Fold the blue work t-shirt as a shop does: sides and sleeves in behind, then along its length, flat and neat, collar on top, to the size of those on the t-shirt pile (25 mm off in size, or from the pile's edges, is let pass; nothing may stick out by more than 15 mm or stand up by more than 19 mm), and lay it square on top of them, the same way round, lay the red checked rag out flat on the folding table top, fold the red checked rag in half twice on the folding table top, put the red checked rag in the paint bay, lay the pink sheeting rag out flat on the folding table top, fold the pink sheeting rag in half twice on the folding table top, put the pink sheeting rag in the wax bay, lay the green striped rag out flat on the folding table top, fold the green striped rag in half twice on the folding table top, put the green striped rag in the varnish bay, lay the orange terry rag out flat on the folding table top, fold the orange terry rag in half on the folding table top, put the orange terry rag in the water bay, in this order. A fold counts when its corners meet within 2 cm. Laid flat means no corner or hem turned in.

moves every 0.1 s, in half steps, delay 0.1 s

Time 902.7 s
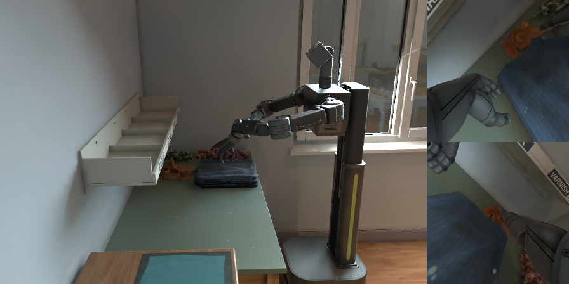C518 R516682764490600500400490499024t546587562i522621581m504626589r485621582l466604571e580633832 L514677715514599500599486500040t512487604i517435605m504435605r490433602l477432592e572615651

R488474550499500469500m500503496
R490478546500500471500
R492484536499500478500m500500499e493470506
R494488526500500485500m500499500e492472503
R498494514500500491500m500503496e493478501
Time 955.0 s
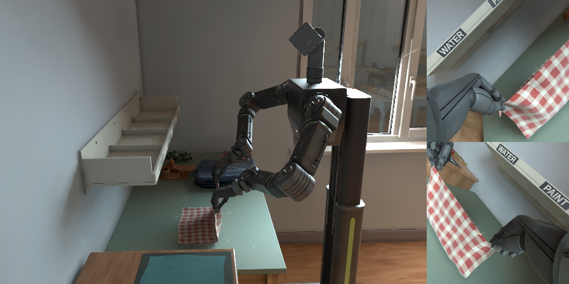C518 R503681656473596489411471464000t514540604i519544606m503539606r490539603l477540592e548607732 L502681589471596505594529484000t512466605i518457606m503460605r490461602l477460592e562621515

R563556498503500495500 L562558500498500495500
R561556497503500495500 L563556498498500495500
R563554498501500494500 L563554498499500493500
R563554498503500495500 L564554499499500493500
R564552499503500495500e513534491 L565552497499500493500
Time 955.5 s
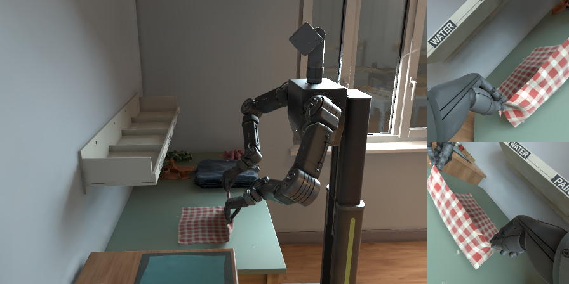C518 R517694656477597491410475464000t514540604i519544606m503539606r490539603l477540592e551614731 L516694589476597504595525484000t512466605i518457606m503460605r490461602l477460592e566626516

R566550500503500495500e512532488 L565552497
R569548499503500495500 L565548497500500496500
R573544499503500495500 L566546500500500496500
R575540500503500495500 L570542502499500493500e523520508
R576538498501500494500 L575540504e523520508
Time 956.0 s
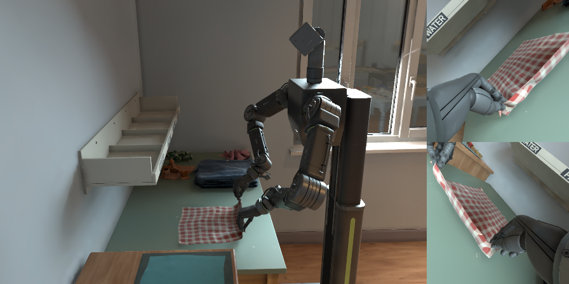C518 R529703656480598492409479463000t514541604i519544606m503539606r490539603l477540592e555621729 L528703588479598504596522483000t512466605i518457606m503460605r490461602l477460592e572630517

R576534498501500494500e535536496 L578536503498500495500e523518507
R576530498e540536499 L579532501500500496500e529518505
R572526498502500496500 L573526499e527514504
R563520496 L564520499499500497500
R550514497 L552514498499500497500
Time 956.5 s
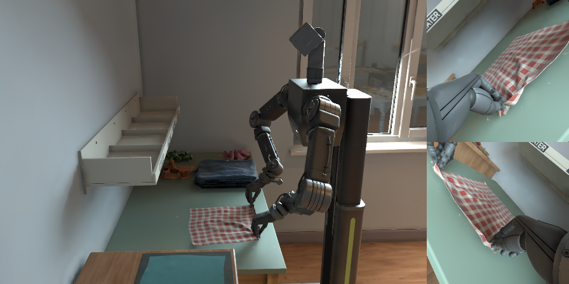C518 R545710656483598493409482463000t514541604i519544606m503539606r490539603l477540592e562628728 L543710589482598503597518483000t512466605i518457606m503460605r490461602l477460592e578634518

R536510499501500498500e526514501 L538510498
R523506502 L523506498
hold
hold
hold
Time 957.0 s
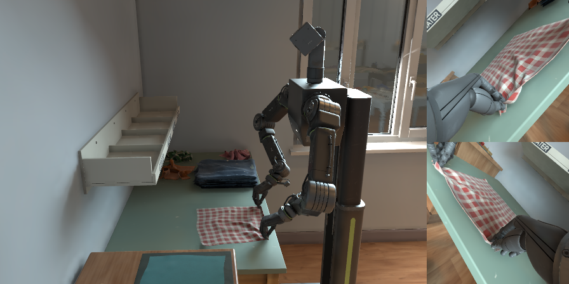C518 R551712656484599494409483463000t514541604i519544606m503539606r490539603l477540592e565630728 L549711589483598503597517483000t512466605i518457606m503460605r490461602l477460592e580634518

hold
hold
R501500498
hold
R500500496
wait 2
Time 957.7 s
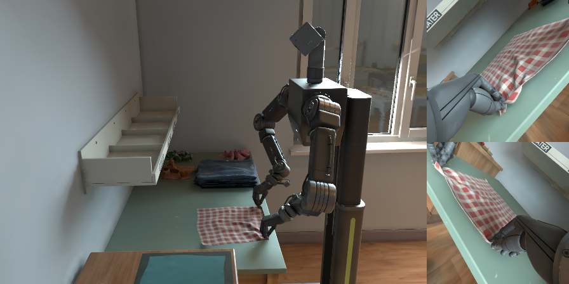C518 R550712655484599493409483463000t514541604i519544606m503539606r490539603l477540592e565630728 L549711589483598503597517483000t512466605i518457606m503460605r490461602l477460592e580634518

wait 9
L502500501
hold
hold
L501500498
Ri496478489
Rt503528484i496480490m501492494r500502500l499502501 Lt505469483i497517492m501507496r500498500l499498500
Rt501507496i499496498m500507500r499511501l498508501 Lt502489494i499502498m500494499r499491501l497488501
Rt499483501i500512500m500518500r499519501l499521501 Lt501512500i500486500m500482500r499479500l499478501
Rt499479501i500517500m500521500r500518500l500520500 Lt500519500i499482500m499480500r499479500l501479500
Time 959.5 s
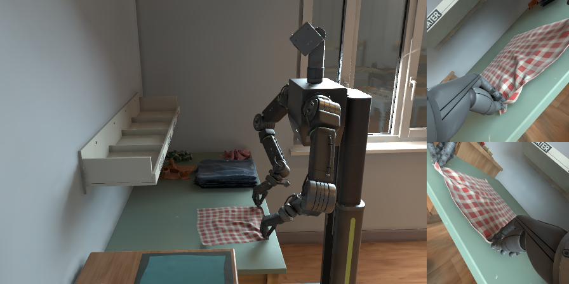C518 R550712655485599494409483463000t514540604i519545606m502543606r489544603l476544593e565630728 L550711588483599503597517483000t512465604i519455606m504456605r489457603l475454593e580634518

Rt499473500i499519499m501518499r501511499 Lt501522500i498483499m500483500r501485500
Rt500484499i498511499m501509499r501507499l501506499 Lt500513500i499489499m500492500r501493499
Rt500493499i498504499r500505499l501504499 Lt500504500i500496500l501498499
Rt500499500i499500500
Ri500499500 Li500501500r500499500
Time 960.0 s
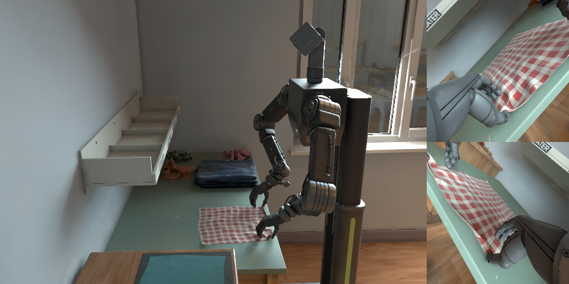C518 R550712655484599493409483463035t513516604i517564605m504563605r489561602l477563592e565630728 L549711588483599503597517483036t513485604i518436605m503437605r489438602l477436592e580634518

Rr500501500 Lt500499500
R502500501500498500500
R501500503501498498500 L502500501499500497500
R500498504503496495500 L503500499499502493500
R503496504504496491500 L504498497499504488500
R503496504506494487500 L504496495498506486500
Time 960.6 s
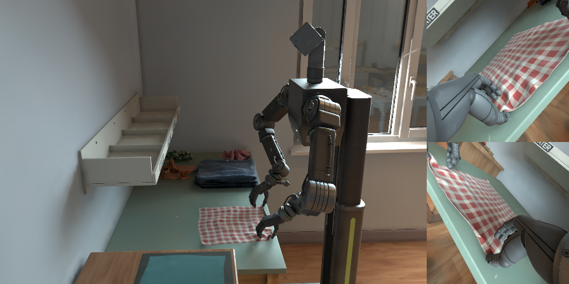C518 R550711656488599495409487461035t513516604i518563605m504563605r489563602l477565592e564629728 L550711588487599502598513482034t513484605i517438605m503437605r489437602l477436592e579633518

R505496503507494486500 L508496493497506483500
R509496504508494484500 L512498493495508482500
R513496506508496482500 L515498492496510480500
R517498506508496482500 L519500491496510480500
R521498507508496482500 L522500490496512480500
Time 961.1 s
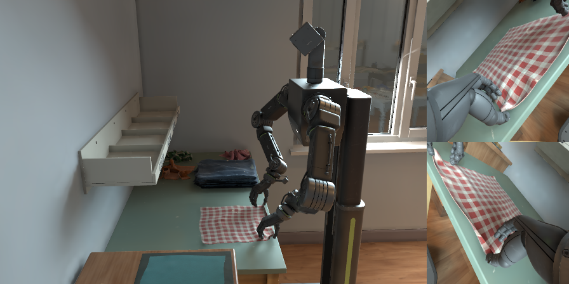C518 R552711657499600499409499458034t513516604i518563605m504563605r489563602l477565592e562626729 L552711587499600500597501477034t513484605i517438605m503437605r489437602l477435592e577630515

R523498508508496484500 L524500491495512482500
R524500511508496484500 L527500490494512484500
R524500511507496486500 L527500490496510485500
R525500512506496487500 L527498489495510487500
R527498513505496489500 L527500489496510489500
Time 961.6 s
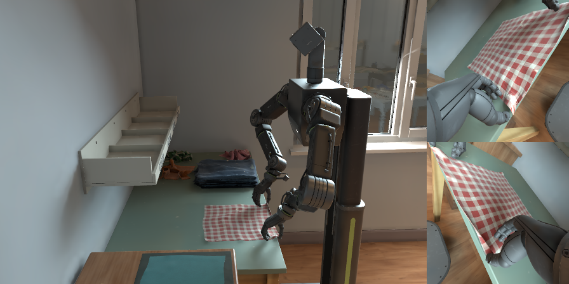C518 R558711659510599505411512455034t513516604i518563605m504563605r489563602l477565592e561624730 L558711584511599496594488468034t513484605i517438605m503437605r489437602l477435592e576627513

R527498513504496491500e496492505 L529500489496510489500
R528498511503496493500e500494504 L529500489497508492500
R524500509503496495500e506498505 L524498491496506494500
R518500508e516500508 L521498492498504495500
R514500507502498496500e518502508 L516498494499504497500
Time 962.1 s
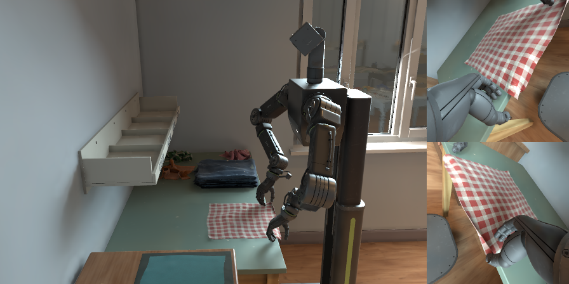C518 R563711662515599508413517453034t513516604i518563605m504563605r489563602l477565592e562623732 L563711582516598493592482464034t513484605i517438605m503437605r489437602l477435592e577626512

R509494504501500498500e515500509 L511494496
R504486502499502502500 L505486498501504503500
R499472502498504504500 L498472499502506505500
R494460499497504507500 L491460500504508506500
R486448496496504509500 L481448502505508509500e494472484
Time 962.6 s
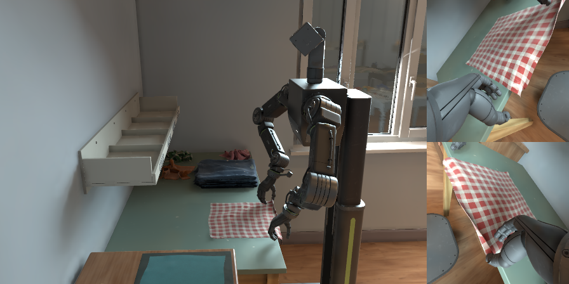C518 R563707662514599507412515454034t513516604i518563605m504563605r489563602l477565592e565622734 L563708582514599494591484461034t513484605i517438605m503437605r489437602l477436592e578623510

R478438494494504513500 L472438503506506511500e493466481
R471434491493504514500 L465434508507504514500
R463436489493504514500 L457434511507502514500
R460444486494504513500 L455442516507500514500
R460454486495504511500 L457454517505500513500
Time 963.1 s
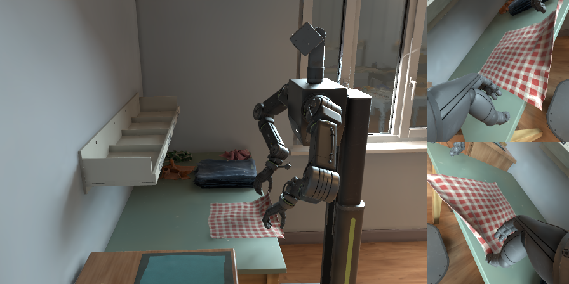C518 R556695660505600502410505456034t513516604i518563605m504563605r489563602l477565592e565618737 L555695584505600498590494458034t513484605i517438605m503437605r489437602l477435592e576617506

R465464486496502509500 L463466518
R472476489497500507500e486492498 L471476515504500506500
R484484492 L482486511
R493492497
hold
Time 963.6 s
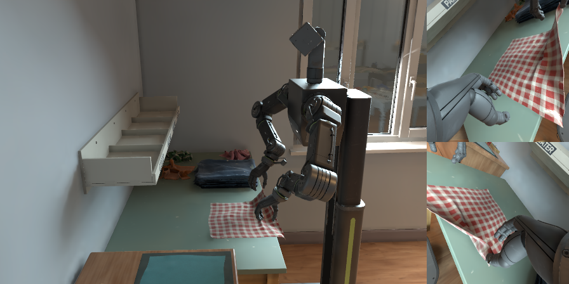C518 R550690658501600500410501457034t513516604i518563605m504563605r489563602l477565592e563616737 L549690587501600500591499458034t513484605i517438605m503437605r489437602l477435592e575617507

hold
L502498501499500502500
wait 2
R504504502
R505510503501500498500
R508520506503500495500
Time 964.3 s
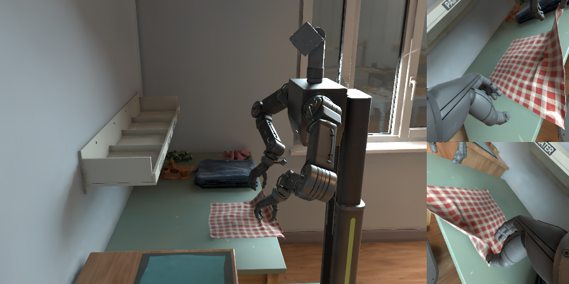C518 R550690658500600500410500457035t513516604i518563605m504563605r489563602l477565592e563616737 L549690587500600500591499458034t513484605i517438605m503437605r489437602l477435592e575617507

R511526510503500493500
R514534513504500491500
R517538517505502489500
R517542517506502487500
R519542516506502487500
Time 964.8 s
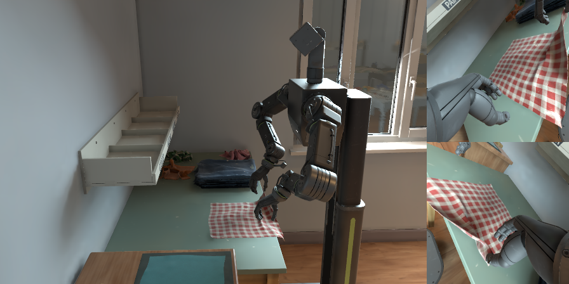C518 R553696660506600503410507457034t513516604i518563605m504563605r489563602l477565592e564618737 L549690587500600499591499458034t513484605i517438605m503437605r489437602l477435592e575617507

R517542515506500487500e493508490
R518542517506500487500e493506490
R518542517506500487500e493506492
R520542518506500487500
R519536516505500489500
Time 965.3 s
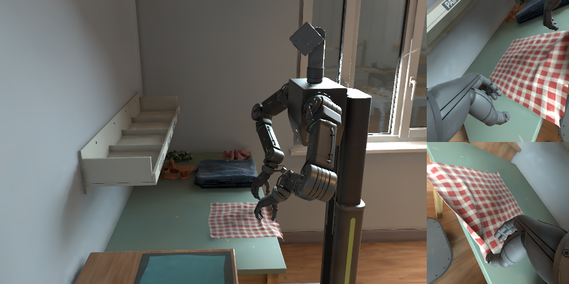C518 R556705664515599507411517458034t513516604i518563605m504563605r489563602l477565592e563619735 L549690587500600499591499458034t513484605i517438605m503437605r489437602l477435592e575617507

R516532514504500491500
R512524512503500493500
R508516511503500495500
R506508507
hold
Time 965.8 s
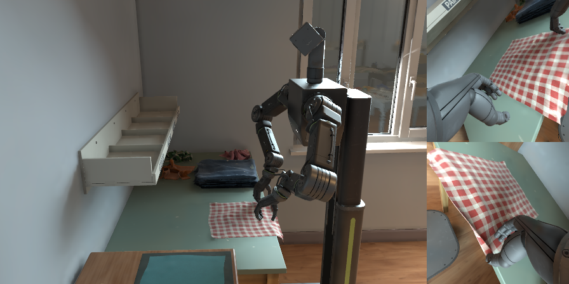C518 R559711667521597510412524459034t513516604i518563605m504563605r489563602l477565592e563620734 L549690587500600499591499458034t513484605i517438605m503437605r489437602l477435592e575617507

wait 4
R503500499
R502502501
hold
R502502501
R503502499
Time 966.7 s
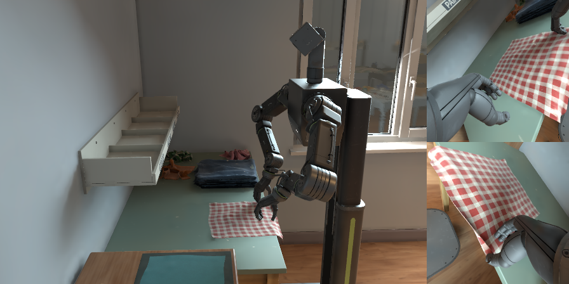C518 R559712667522597510412524459034t513516604i518563605m504563605r489563602l477565592e563621734 L549690587500600499591499458034t513484605i517438605m503437605r489437602l477435592e575617507

R503504499
hold
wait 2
Rt499492500
R502502501t497482500
Rt496479499
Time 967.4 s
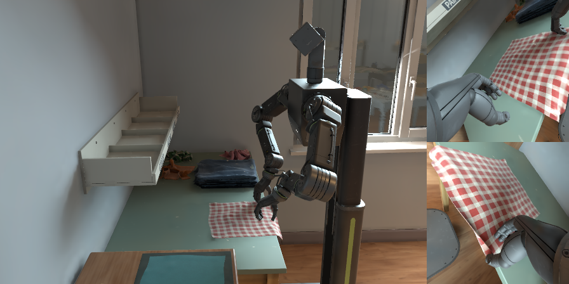C518 R559712667521597510412523459039t512510605i517562605m504562605r489563602l477565592e563621734 L549690587500600499591499458034t513484605i517438605m503437605r489437602l477435592e575617507

Rt496480498
Rt497481496
Rt498483496
Rt499486496
hold
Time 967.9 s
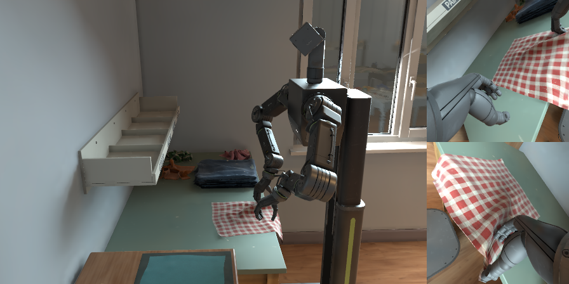C518 R559712667521597510412524459059t508489603i517560605m504561604r489563602l477565592e563621734 L549690587500600499591499458034t513484605i517438605m503437605r489437602l477435592e575617507

hold
hold
hold
hold
Rt500498499
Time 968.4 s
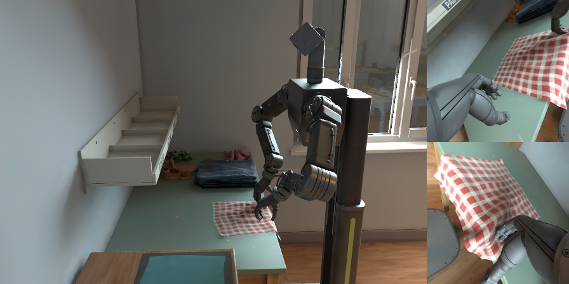C518 R559712667522597510412524459066t508483600i517560605m504562605r489563602l477565592e563621734 L549690587500600499591499458034t513484605i517438605m503437605r489437602l477435592e575617507

hold
hold
hold
hold
hold
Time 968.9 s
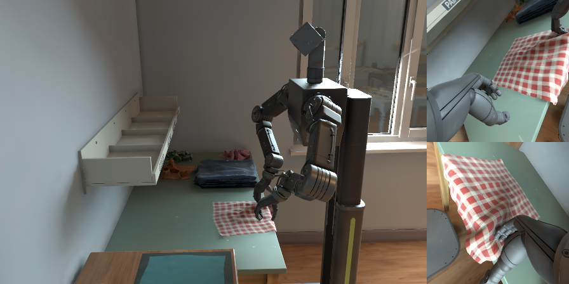C518 R559712667522597510412524459067t507482600i517560605m504562605r489563602l477565592e563621734 L549690587500600499591499458034t513484605i517438605m503437605r489437602l477435592e574617507

hold
hold
hold
hold
hold
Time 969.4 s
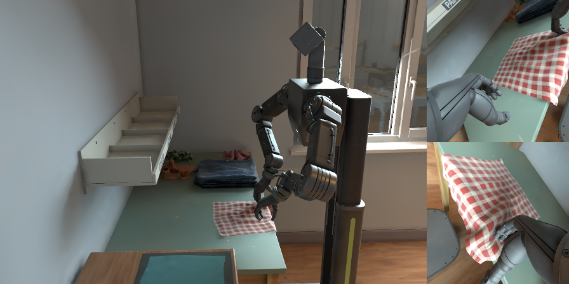C518 R559712667522597510412524459067t507482600i517560605m504562605r489563602l477565592e563621734 L549690587500600499591499458034t513484605i517438605m503437605r489437602l477435592e574617507

hold
hold
hold
hold
hold
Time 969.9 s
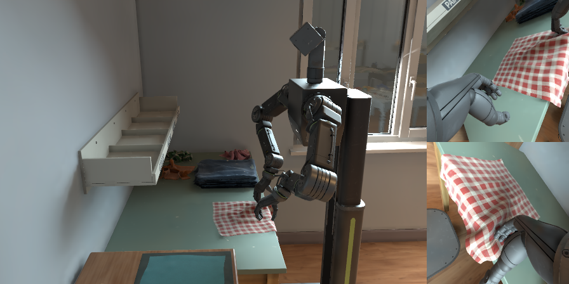C518 R559712667522597510412524459067t507482600i517560605m504562605r489563602l477565592e563621734 L549690587500600499591499458034t513484605i517438605m503437605r489437602l477435592e574617507

hold
hold
hold
hold
hold
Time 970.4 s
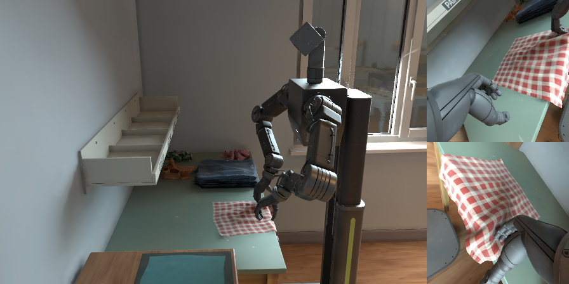C518 R559712667522597510412524459067t507482600i517560605m504562605r489563602l477565592e563621734 L549690587500600499591499458034t513484605i517438605m503437605r489437602l477435592e574617507

L497500501t500503500i500496500m500497500r500496500l500496500
L489500504500498500500t500505500i500495500m500495500r500495500l500495500
L479498508500496500500
L471498511502496501500
L460498515501494503500
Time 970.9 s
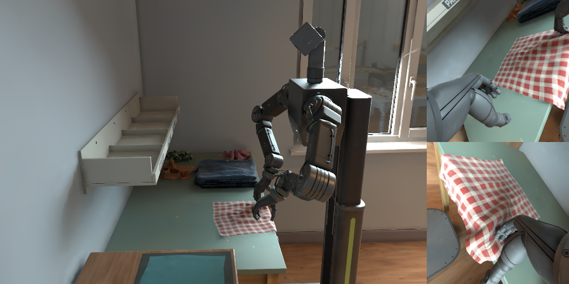C518 R559712667522597510412524459067t507482600i517560605m504562605r489563602l477565592e563621734 L545690588500600500591500459044t513489605i517433605m503432605r489432602l477431592e573618508

L452502517501494503500
L447502519501492503500e466512522
L444502520502492505500
L444504520502492505500
L444504520503492508500
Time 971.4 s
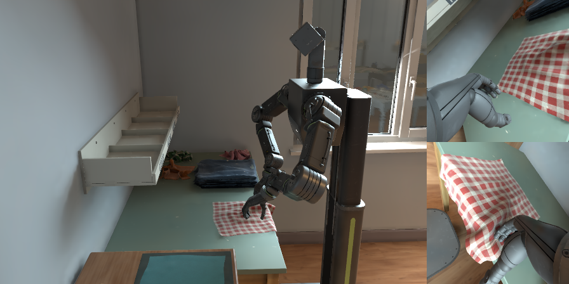C518 R559712667522597510412524459067t507482600i517560605m504562605r489563602l477565592e563621734 L534691592498600501593502464044t513489605i517433605m503432605r489432602l477431592e567620512

L446506521503490508500
L447506519503490508500
L447508519502490510500
L445508518504490511500e477516527
L445510518503490512500
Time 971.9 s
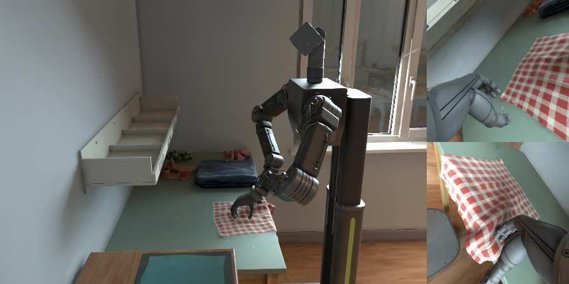C518 R559712667521597510412524459067t507482600i517560605m504562605r489563602l477565592e563621734 L522693596492600502595509471044t513489605i517433605m503432605r489432602l477431592e563624517

L445512518505490513500
L447512519504490515500
L449514518504488515500
L451516519504488515500
L452522517505488518500
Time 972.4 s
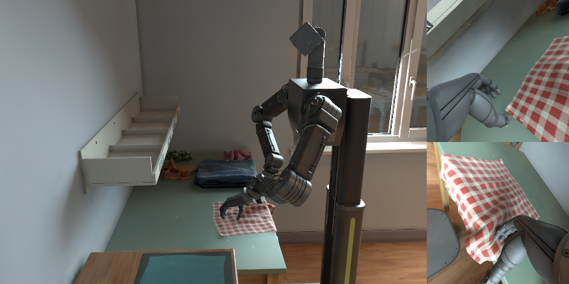C518 R559712667521597510412524459067t507482600i517560605m504562605r489563602l477565592e563621734 L510696600481598504596519479044t513489605i517433605m503432605r489432602l477431592e559629524

L455530516504488520500
L461540513505488522500e501534540
L468546512503490521500
L478550510502492519500
L486550507
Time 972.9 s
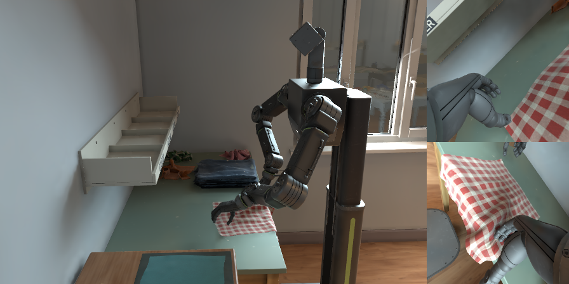C518 R559712667522597510412524459067t507482600i517560605m504562605r489563602l477565592e563621734 L503703602469595505594531486044t513489605i517433605m503432605r489432602l477431592e560636532

L494546504
L498534499
L502524501
L503514499
hold
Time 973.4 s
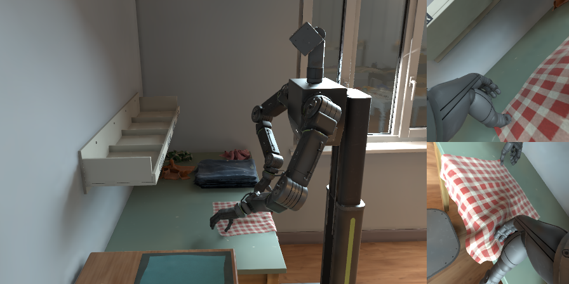C518 R559712667521597510412524459067t507482600i517560605m504562605r489563602l477565592e563621734 L502710603467594505593534487044t513489605i517433605m503432605r489432602l477431592e561639536

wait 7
Lt500501500
hold
L500502500
hold
hold
hold
R500494500501500503500t505518505i500507501m500506501r500505500l500505500
R498486499500502504500t505523505
R496472498496504509500t504522503i500506500 Lt500502500
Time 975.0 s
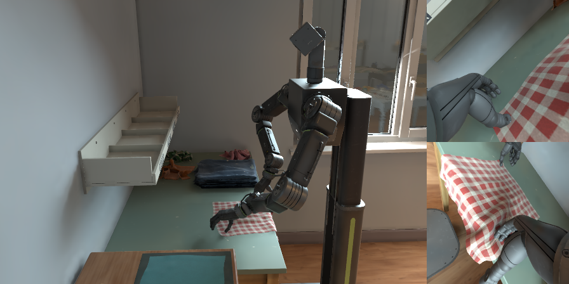C518 R559711667521597510412523459059t511495604i518566606m504566605r489566602l477568592e563621734 L502711603467594504593533487044t512489604i517433605m503432605r489432602l477431592e561640536

R493460497494508513500t502514501 L501500498
R484454497493510519500t501501500i500497499m500498499r500499500l500498500
R472456498491514524500t501511500i500488499m500492499r500493500l500493500
R457464498492514527500t500504500i500501500m499500500r500501500l500501500
R446474497492514527500t500513499i500498500m500499500e501496503
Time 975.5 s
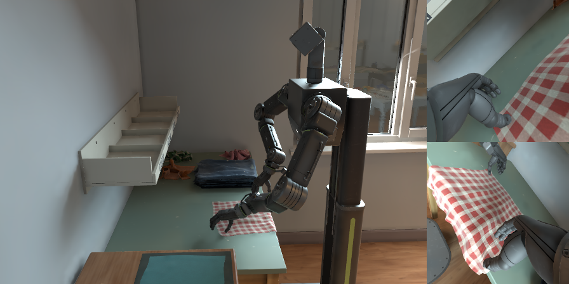C518 R553703666506600503406507466039t513512605i518563605m503564605r489565602l477567592e567619738 L502711602467594504593534487044t513489604i517433605m503432605r489432602l477431592e561640536

R438480495493512523500t500499500i500507501m500505501 Lt500501500
R432484495493510521500t500498500i500504500m500503500
R429486496494508517500m500502500
R428488497494508517500 L502502501
R428488497497508516500
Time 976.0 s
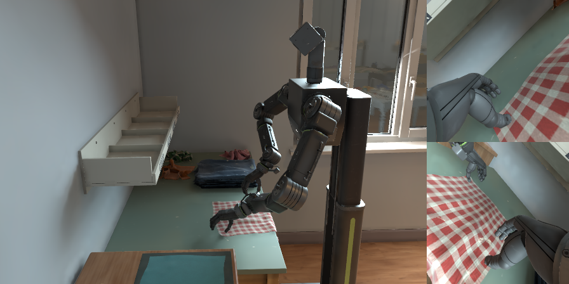C518 R540700665494600499404494472044t513511605i518568605m504568605r489568602l477570592e565618737 L502711602467594504593534487044t513489604i517433605m503432605r489432602l477431592e561639536

R429490500497508516500
R429490500497508516500e478498490 L501500498t500501501
R429492500496508514500
R428494499496506514500
R428496502498506514500
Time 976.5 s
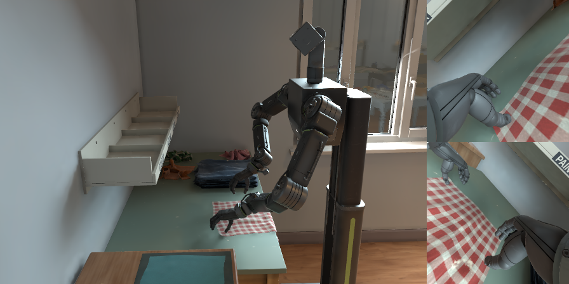C518 R525698665484599497404483477044t513511605i518568605m504568605r489568602l477570592e562618735 L502711603467594504593533487044t513489605i517433605m503432605r489432602l477431592e561639536

R428500502498506514500
R430504503498508514500 Lt500502500
R430508503498508514500e478510481
R429512505498506514500
R429514505499506513500 Lt500502499
